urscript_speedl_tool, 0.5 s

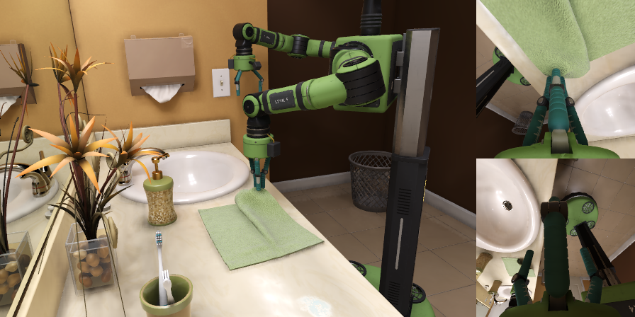R 21 218 1453, 0 100 0, 49 0 87, 102. L 43 404 966, -1 100 0, -95 -1 -31, 7. Camera 1272, -1 32 95, 100 4 0

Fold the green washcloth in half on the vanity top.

speedl(in_tool([0.000, 0.000, 0.000, 0.00, 0.00, 0.00]), a=5) # right
rq_move(0) # right
speedl(in_tool([0.008, 0.190, 0.026, 0.00, 0.00, 0.00]), a=5) # left
rq_move(245) # left
